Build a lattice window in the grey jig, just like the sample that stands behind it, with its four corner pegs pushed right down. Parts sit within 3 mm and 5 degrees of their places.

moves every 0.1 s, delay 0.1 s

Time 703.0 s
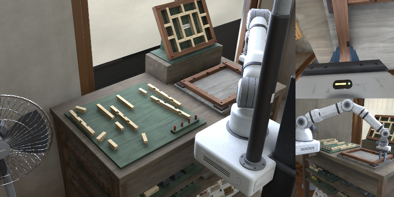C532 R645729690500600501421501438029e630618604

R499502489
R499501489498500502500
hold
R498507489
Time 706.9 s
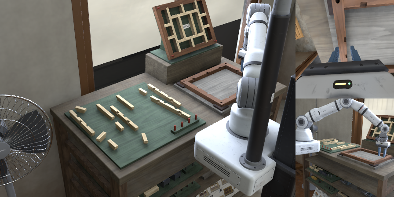C532 R642719687501600501422502437036e629611601

R458489463499492501500
R458495460499492501500
R458499459499492501500
R458500460500493501500
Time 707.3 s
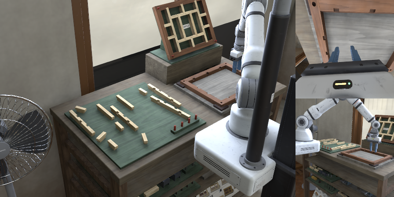C532 R625714672501600500430501429036e620595592

R459500462500493500500
R460500461500492500500
R461500460500492501500
R461500459500492501500
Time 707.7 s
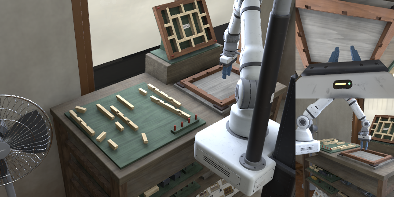C532 R607714656502600501438502422036e611585584

R462500458499492501500
R462500458499492501500
R463499458499493501500
R463499457500493501500
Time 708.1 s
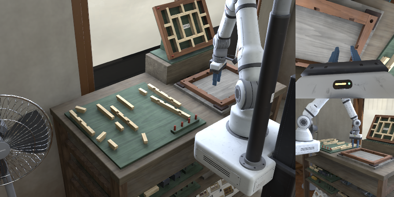C532 R590714639501600501447501415036e602577575

R463500456500492501500
R464500456500492501500
R465500456499493501500
R465500456499493501500
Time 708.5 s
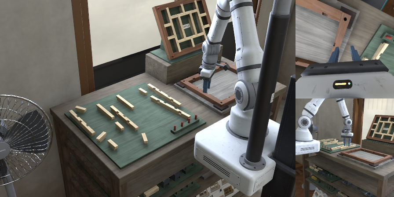C532 R575714621501600501456502410036e594572566

R465500455500492501500
R465500455500492501500
R466500454500493501500
R466500454500493501500
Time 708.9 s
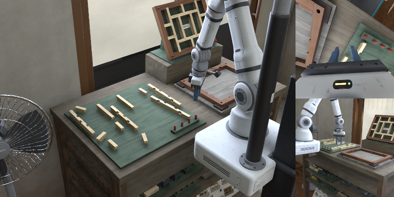C532 R560714602501600501466501406036e586568557

R466500453499492500500
R466500452499492500500
R467502452500493500500
R468503452500493501500
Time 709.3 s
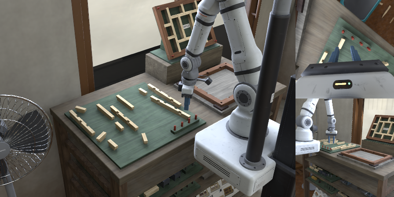C532 R546714583500600501477501403036e578567548

R471505456500493501500
R475507462500494500500
R481511471500496500500
R486513479500498500500
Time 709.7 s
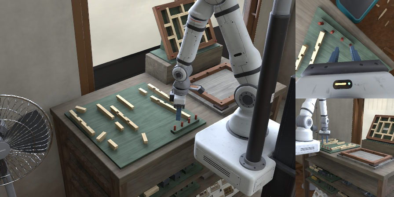C532 R535716566500600501486501401036e570567539

R493513488
R497511495
R499507498
hold
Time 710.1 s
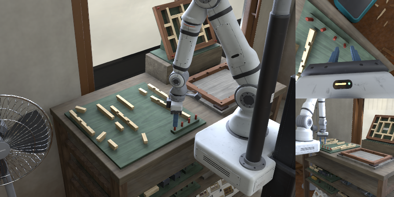C532 R533721562499600500487500401036e563570539

R500501498
hold
R500501498501499499483
R500502498
R499504498
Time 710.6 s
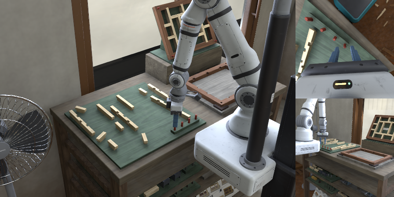C532 R533721562499600500488500401036e562570540

R499507498
R499510498
R500511498
R500511498
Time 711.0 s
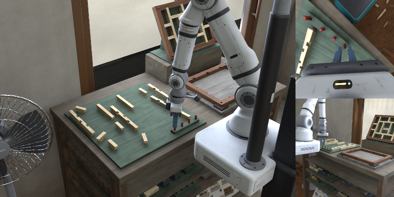C532 R532723562499600500488500401019e560572541

R501509498
R501507498
hold
hold
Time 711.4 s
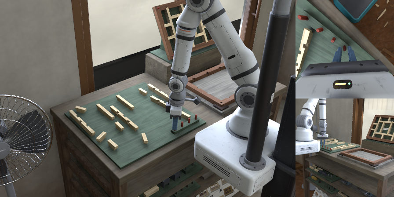C532 R532727562499600500488500401019e557574543

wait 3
R501502498
hold
hold
R501502499
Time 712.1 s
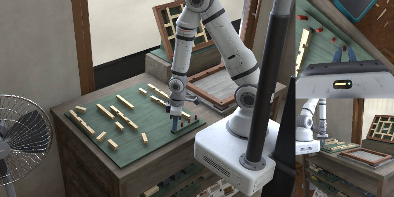C532 R532727562499600500488500401019e556575543

hold
R501502499501500499480
hold
hold
hold
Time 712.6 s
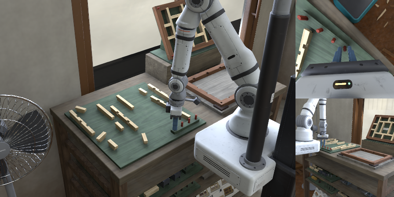C532 R532727562500600499488499401019e556575543

hold
hold
hold
hold
R500493498
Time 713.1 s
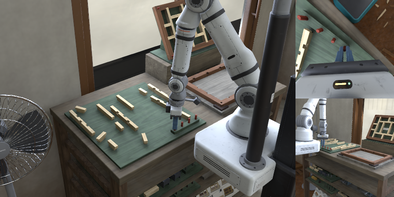C532 R532727562500600499488499401008e556575543

R500484499
R501474504502501500500
R503469511502503500500
R506470526501506499500
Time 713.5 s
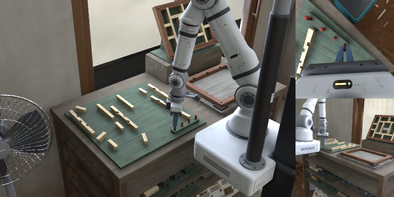C532 R533721563499600500488500401008e563570540

R508476539501509499500
R510484548501511499500
R511491551501512499500
R512497552501512500500
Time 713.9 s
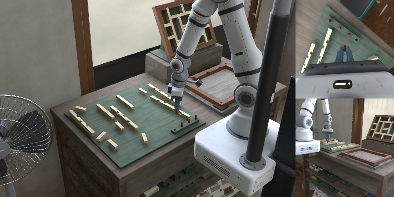C532 R535710578500600501477501403008e575565541

R513500553501512500500
R513500554500512500500
R512500553500512499500
R512501553501512499500
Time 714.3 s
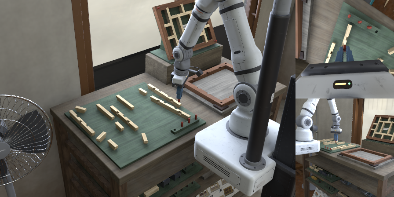C532 R540709601500600500460500408008e578568551

R513501553501512499500
R514501551500512500500
R514502550500512500500
R514502549500512500500
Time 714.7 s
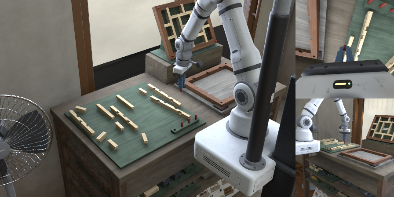C532 R545709623501600500445500417008e580573563

R514503548500512499500
R515505547499512499500
R515508543499511499500
R515512536498510499500
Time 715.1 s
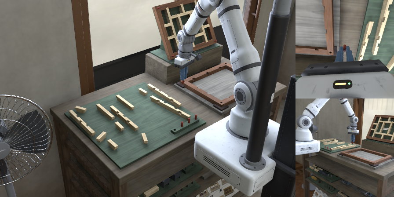C532 R550710645501600500431501428008e581580575

R514515526498509499500
R511520513498506499500
R509523501497503499500
R507522492
